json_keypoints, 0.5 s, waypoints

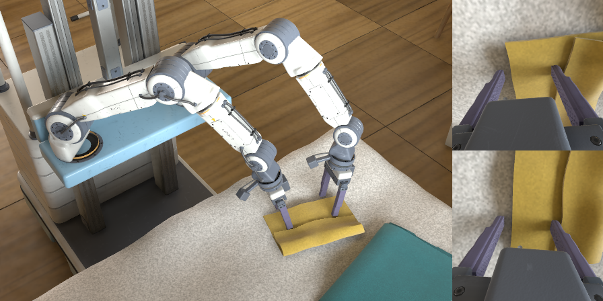R 694 194 22, 12 23 -97, 95 -30 5, 69. L 735 324 21, -1 -16 -99, 95 -30 4, 69. Camera 1542 -550 1322, -61 41 -68, 58 81 -4
{"right": {"points": [679.5, 166.4, 137.5, 651.5, 207.2, 19.5, 736.1, 180.6, 23.7]}, "left": {"points": [736.2, 344.0, 139.5, 777.7, 310.7, 23.0, 692.5, 337.9, 19.2]}}

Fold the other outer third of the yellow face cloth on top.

{"right": {"points": [689.0, 163.1, 133.9, 663.9, 203.3, 17.1, 737.6, 180.1, 18.8]}, "left": {"points": [744.2, 341.1, 136.9, 778.6, 310.4, 19.3, 703.3, 334.5, 17.5]}}
